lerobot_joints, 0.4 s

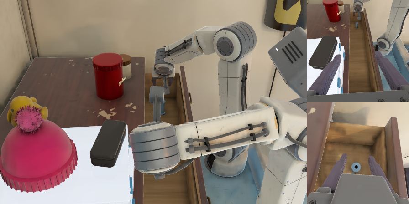R joints 46 -2 128 -53 34 85, 477 -542 1392, 0 -64 -77, -100 0 0, 50. L joints 21 -11 98 54 112 85, 507 78 1637, -6 -82 -57, -99 0 10, 80. Torso joints 995. Camera 528 667 2120, -1 -83 -56, -100 1 0
{"right_j1.pos": 45.7, "right_j2.pos": -1.6, "right_j3.pos": 128.5, "right_j4.pos": -53.1, "right_j5.pos": 34.1, "right_j6.pos": 84.8, "right_grip.pos": 62, "left_j1.pos": 21.1, "left_j2.pos": -11.5, "left_j3.pos": 98.3, "left_j4.pos": 53.7, "left_j5.pos": 112.3, "left_j6.pos": 85.0, "left_grip.pos": 100, "t1.pos": 995.0}

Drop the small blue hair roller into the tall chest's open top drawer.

{"right_j1.pos": 45.5, "right_j2.pos": -7.1, "right_j3.pos": 117.1, "right_j4.pos": -38.3, "right_j5.pos": 46.2, "right_j6.pos": 65.7, "right_grip.pos": 62, "left_j1.pos": 21.1, "left_j2.pos": -11.5, "left_j3.pos": 98.3, "left_j4.pos": 53.7, "left_j5.pos": 112.3, "left_j6.pos": 85.0, "left_grip.pos": 100, "t1.pos": 995.0}
